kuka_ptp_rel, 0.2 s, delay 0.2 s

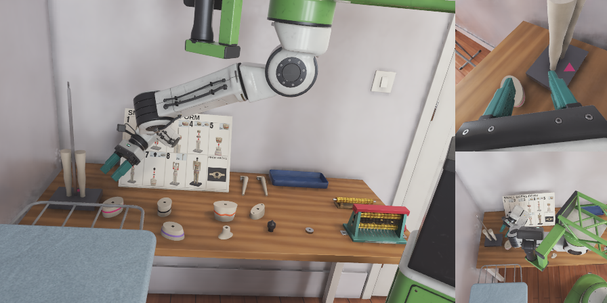R joints -25 67 118 78 137 105 -150, 887 66 113, 12 79 -60, 99 -14 0, 57. Torso joints 459. Base. Camera -2 776 683, 48 -79 -38, -82 -56 10

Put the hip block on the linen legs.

PTP_REL {A1 0.47, A2 -1.52, A3 -2.30, A4 -1.26, A5 -1.90, A6 1.51, A7 -3.31}
GRIP(81.1)
